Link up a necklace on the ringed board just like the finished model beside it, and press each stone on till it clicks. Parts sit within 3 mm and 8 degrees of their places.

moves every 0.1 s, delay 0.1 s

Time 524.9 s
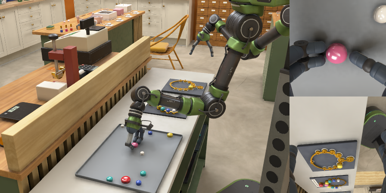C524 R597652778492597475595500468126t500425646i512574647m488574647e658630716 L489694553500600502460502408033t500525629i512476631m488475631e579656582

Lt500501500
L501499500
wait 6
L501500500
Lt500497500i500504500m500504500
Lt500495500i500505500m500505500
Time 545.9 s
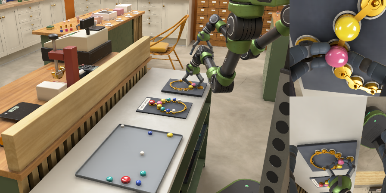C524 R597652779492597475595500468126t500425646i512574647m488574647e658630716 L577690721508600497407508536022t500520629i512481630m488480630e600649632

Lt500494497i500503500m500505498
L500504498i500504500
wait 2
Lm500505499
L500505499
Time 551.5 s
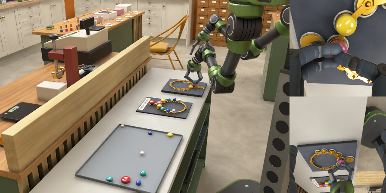C524 R597652779492597475595500468126t500425646i512574647m488574647e658630716 L577685720502600499407503537000t500503627i512496629m488496629e601649631

L500502499
hold
L500502499
hold
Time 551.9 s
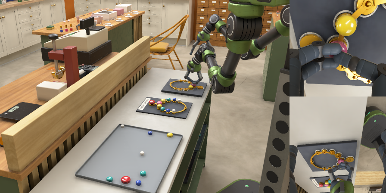C524 R597652779492597475595500468126t500425646i512574647m488574647e658630716 L577685720502600499407502537000t500503627i512496629m488496629e601649631

L501503499
hold
hold
L500503499
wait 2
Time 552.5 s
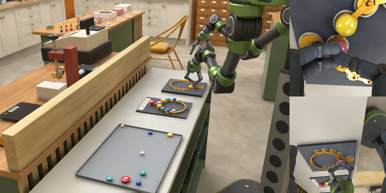C524 R597652779492597475595500468126t500425646i512574647m488574647e658630716 L577685721502600499407502537000t500503626i512496629m488496629e601649631

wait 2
L500500498
L500497498
L500492498
L500488499
L500485499t500502500i500498500m500498500
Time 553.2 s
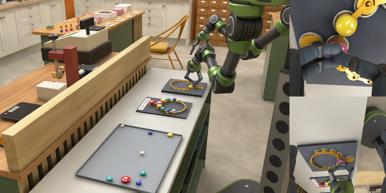C524 R597652779492597475595500468126t500425646i512574647m488574647e658630716 L577684720502600499407503537000t500503627i512496629m488496629e601649631

L500486499t500512502i500489501m500489501
L500489499t500518502i500483501m500483501
L500492500t500517502i500484501m500484501
L500495499
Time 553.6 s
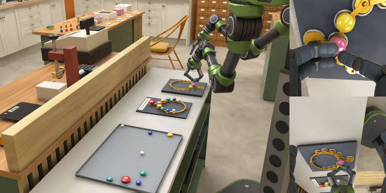C524 R597652779492597475595500468126t500425646i512574647m488574647e658630716 L577680720502600499407502537013t500515629i512486630m488486630e601649632

hold
hold
hold
hold
L499499497500499500500t500499500i500501500m500501500
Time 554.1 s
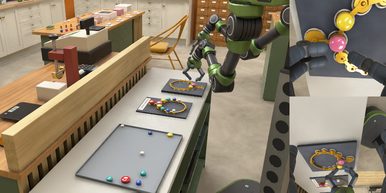C524 R597652779492597475595500468126t500425646i512574647m488574647e658630716 L577679720502600499407502537027t500523630i512478631m488478631e601648632

L498499494
L495498486500497501500
L492498476500495500500
L487497463500493500500
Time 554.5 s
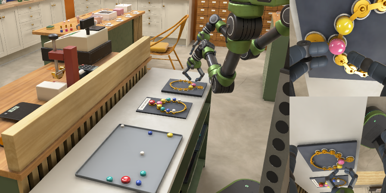C524 R597652779492597475595500468126t500425646i512574647m488574647e658630716 L576679717502600499406502534025t500522630i512479630m488479631e601650629

L484498453500491500500
L480497445500489500500
L478497442500488500500
L478497440500487500500
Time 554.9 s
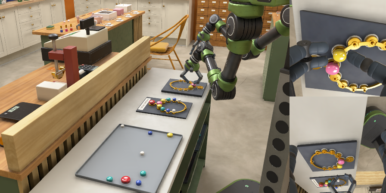C524 R597652779492597475595500468126t500425646i512574647m488574647e658630716 L569678697502600500402502521025t500522630i512479630m488479631e600655617

L479498439499488500500
L479499438499487500500
L478499438499487500500
L478499438499487500500
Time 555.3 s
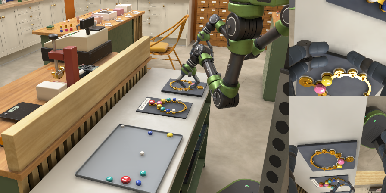C524 R597652779492597475595500468126t500425646i512574647m488574647e658630716 L561677676503600500400502505025t500522630i512479630m488479631e601659602

L479499438499487501500
L480499438499487501500
L480499439500487501500
L480499440500488500500
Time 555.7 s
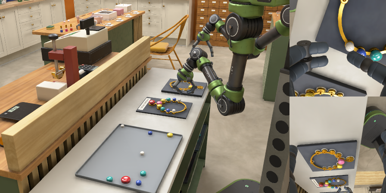C524 R597652779492597475595500468126t500425646i512574647m488574647e658630716 L554677655502600501401502490025t500522630i512479630m488479631e605660589

L480500440500488500500
L479501440499487500500
L479502439499487500500
L478501439499487501500
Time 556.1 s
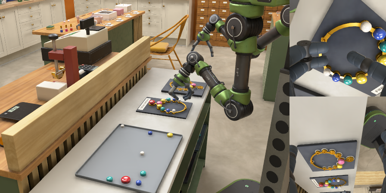C524 R597652779492597475595500468126t500425646i512574647m488574647e658630716 L547678634503600501403503475025t500522630i512479630m488479631e612660580

L478501439499487501500
L479500440499487501500
L479500441499487500500
L479500441499487501500
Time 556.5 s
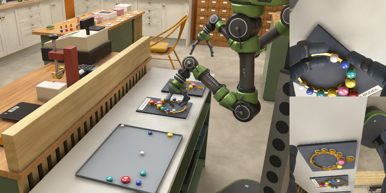C524 R597652778492597475595500468126t500425646i512574647m488574647e658630716 L540678616503600501408503462025t500522630i512479630m488479631e619659578

L478501440499487501500
L478501439499487501500
L478500439500488501500
L477500439500488500500
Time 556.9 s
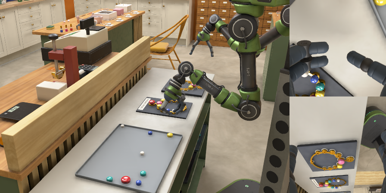C524 R597652779492597475595500468126t500425646i512574647m488574647e658630716 L532678593502600502416503447025t500522630i512479630m488479631e622659583

L477500440499487500500
L477500440499487500500
L477500440499487501500
L478500439499487501500
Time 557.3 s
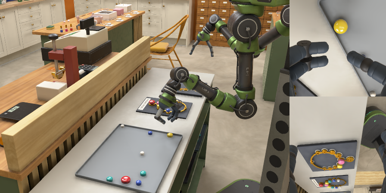C524 R597652779492597475595500468126t500425646i512574647m488574647e658630716 L525678575502600503424503435025t500522630i512479630m488479631e615660587

L479500438499487501500
L479500439499488500500
L479499440499488500500
L478500440499488500500
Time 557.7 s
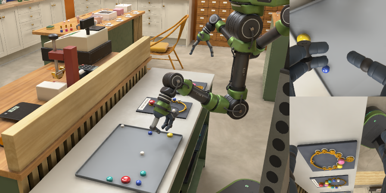C524 R597652778492597475595500468126t500425646i512574647m488574647e658630716 L518678554501600503434503425025t500522630i512479630m488479631e603660586

L478502439499488500500
L478504439499489500500
L478505440499489500500
L478508440499490501500
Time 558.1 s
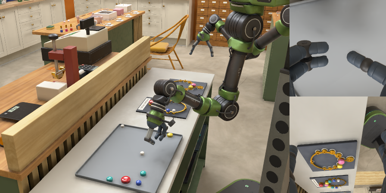C524 R597652778492597475595500468126t500425646i512574647m488574647e658630716 L511679533502600503445503416025t500522630i512479630m488479631e591659580

L478511440499490501500
L479513441499491501500
L480512444499492500500
L483510453499493500500
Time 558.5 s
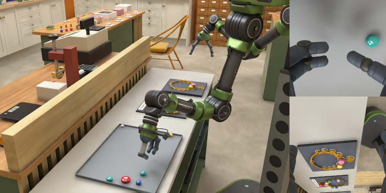C524 R597652778492597475595500468126t500425646i512574647m488574647e658630716 L503684513501600503455503411025t500522630i512479630m488479631e580655570

L487507463499494501500
L492504476
L496501486499498501500
hold
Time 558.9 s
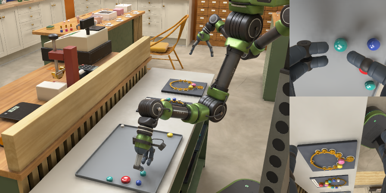C524 R597652778492597475595500468126t500425646i512574647m488574647e658630716 L500686503501600503460503408025t500522630i512479630m488479631e575652565

hold
hold
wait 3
L502499501
hold
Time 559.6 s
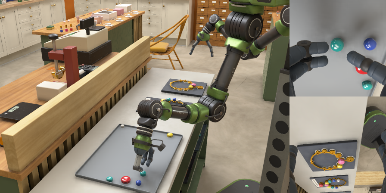C524 R597652778492597475595500468126t500425646i512574647m488574647e658630716 L499686502500600502460502408025t500522630i512479630m488479631e575652565

hold
hold
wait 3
L501501499
L501503499
